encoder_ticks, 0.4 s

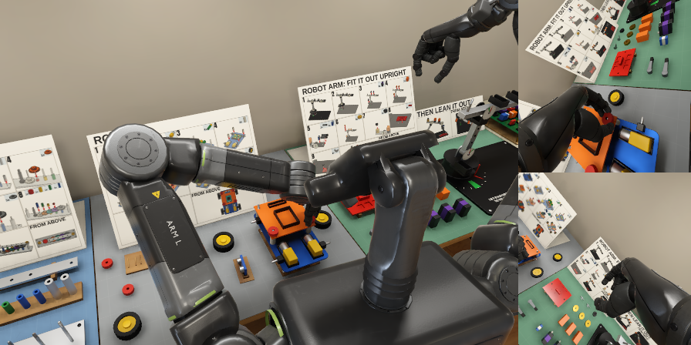R joints 140 56 -76 76 103 -104 4, 462 -350 408, 0 0 -100, 91 42 0, 17, tips 15 24 124, 15 69 126, 7 44 74, -10 40 66, -21 40 59. L joints 135 18 -109 123 77 -51 75, 388 -58 104, 0 1 -100, -76 65 0, 17, tips 16 -29 124, 24 -62 125, 6 -62 125, -10 -43 56, -22 -41 51. Torso joints 181. Base. Camera -156 249 758, 73 -23 -64, -30 -95 0
3646,2690,1188,2915,3221,859,2094,17,15,24,124,15,69,126,7,44,74,-10,40,66,-21,40,59,3579,2249,807,3451,2919,1467,2903,17,16,-29,124,24,-62,125,6,-62,125,-10,-43,56,-22,-41,51,181,0,0,2048

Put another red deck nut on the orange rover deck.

3650,2689,1189,2912,3221,856,2093,18,16,24,125,15,68,125,6,44,74,-10,40,66,-21,39,60,3482,2325,854,3373,3175,1581,2252,3,18,-41,122,22,-53,122,6,-59,123,-10,-44,55,-21,-41,51,180,0,0,2048
